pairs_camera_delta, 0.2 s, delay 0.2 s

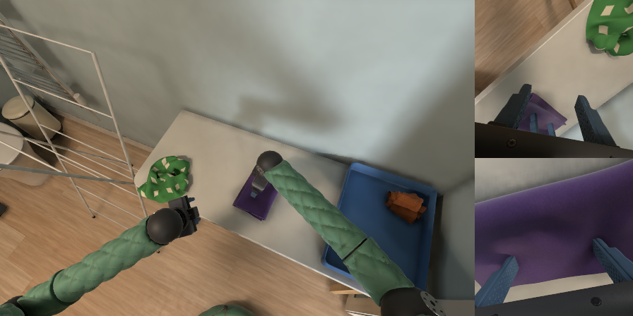R 91 103 1000, -8 40 91, -50 78 -38, 100. L -146 175 832, 17 2 98, -29 -95 7, 60. Base. Camera 953, -8 -48 -87

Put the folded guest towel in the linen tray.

R: position x=+4 y=+8 z=-4 rotation rx=+0.9 ry=+5.4 rz=+9.8 grip=+1 | L: position x=+1 y=+9 z=+4 rotation rx=+3.5 ry=+0.6 rz=+1.7 | base forward=+0 left=+0 turn_left=+0.0
